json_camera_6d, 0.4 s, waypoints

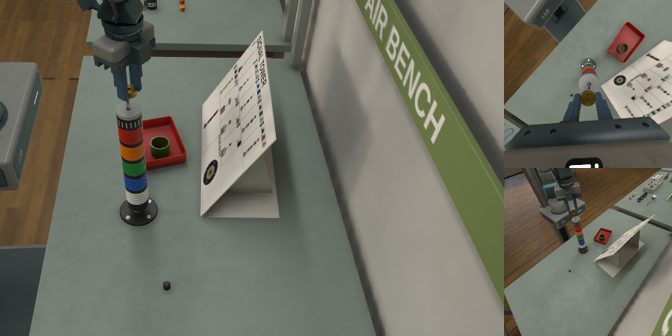R -231 -149 987, -9 70 71, 51 -58 63, 27. Base. Camera 1000, 9 -69 -72
{"arm": {"position": [-0.231, -0.149, 0.987], "rotation": [-0.856, -0.419, 0.304, 0.510, -0.583, 0.632], "gripper": 0.027}, "base": [0.000, 0.000, 0.000]}

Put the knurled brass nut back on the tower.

{"arm": {"position": [-0.239, -0.152, 0.998], "rotation": [-0.899, -0.366, 0.241, 0.429, -0.618, 0.658], "gripper": 0.000}, "base": [0.000, 0.000, 0.000]}
